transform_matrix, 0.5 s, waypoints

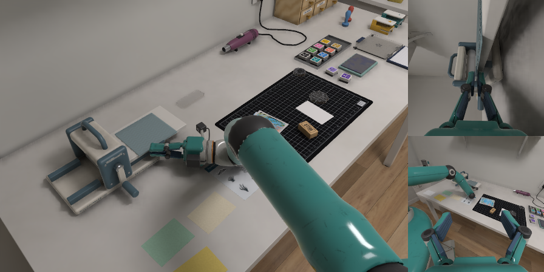R 394 -115 348, 35 90 -27, 94 -33 13, 96. L 557 576 54, 6 100 0, 0 0 -100, 5. Camera -108 414 743, 72 3 -69, 2 -100 -2
right matrix: -0.029 0.936 0.352 0.394 0.299 -0.328 0.896 -0.115 0.954 0.131 -0.271 0.348; gripper: 0.096
left matrix: 0.998 -0.003 0.057 0.557 -0.057 0.001 0.998 0.576 -0.003 -1.000 0.001 0.054; gripper: 0.005

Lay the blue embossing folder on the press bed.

right matrix: -0.029 0.936 0.352 0.393 0.299 -0.328 0.896 -0.115 0.954 0.132 -0.270 0.349
left matrix: 0.999 0.000 0.047 0.552 -0.047 0.001 0.999 0.568 0.000 -1.000 0.001 0.055; gripper: 0.018
